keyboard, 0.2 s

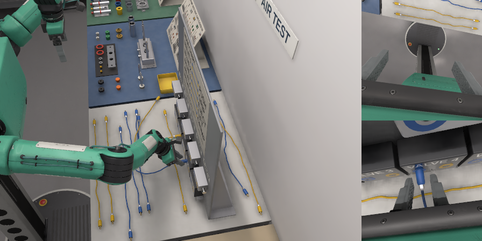R 2 1278 872, 56 82 10, 18 0 -98, 28. L -412 753 989, 0 100 0, 19 0 -98, 110. Base. Camera 1355, 0 76 65, 100 0 0

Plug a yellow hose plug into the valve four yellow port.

R> a14 r20 s15 e3
